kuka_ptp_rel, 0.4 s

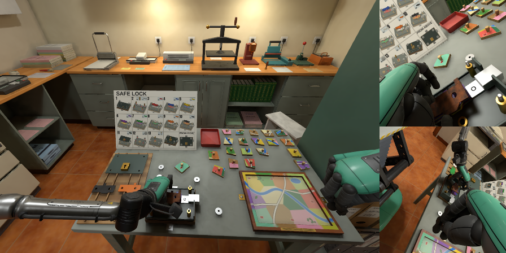R joints 5 59 18 129 107 -102 -49, 296 -260 1082, 0 0 -100, -3 100 0, 0, tips 15 59 118, 22 44 122, 5 40 120, -10 42 57, -21 42 51. L joints 64 58 -104 126 1 -58 101, 405 119 856, 17 -15 -97, -98 4 -18, 29, tips 16 -16 107, 16 -77 107, 6 -43 74, -10 -40 66, -21 -39 60. Torso joints 325. Base. Head 6 34. Camera 111 10 1396, 80 9 -60, 11 -99 -1

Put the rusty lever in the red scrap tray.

L: PTP_REL {A1 -0.84, A2 -0.76, A3 -0.04, A4 -1.25, A5 -0.94, A6 0.41, A7 0.56}
L: GRIP(29.5)
